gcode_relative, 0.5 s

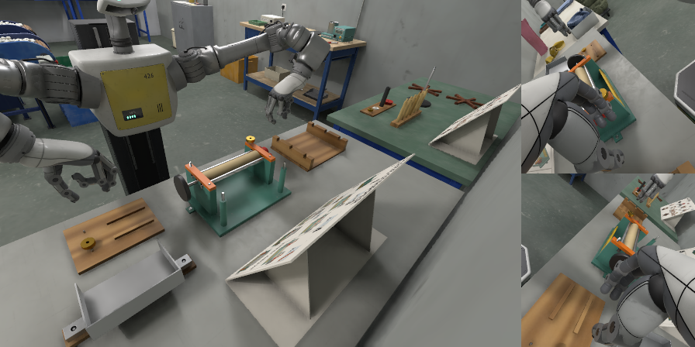R 549 -282 168, 1 1 -100, 0 100 1, 41, tips 14 22 134, 26 80 135, 7 80 135, -11 43 71. L 542 304 176, -1 2 -100, 6 100 2, 40, tips 14 -23 134, 25 -79 135, 7 -78 135, -11 -44 72. Base. Camera 1074 -295 554, -55 56 -62, 67 74 7

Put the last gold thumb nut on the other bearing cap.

T1 G91 G1 X0.7 Y-40.7 Z-84.7 A0.0 B0.0 C0.0 S41.3
T2 G91 G1 X2.2 Y-97.6 Z-0.3 A0.2 B0.3 C30.1 S39.4
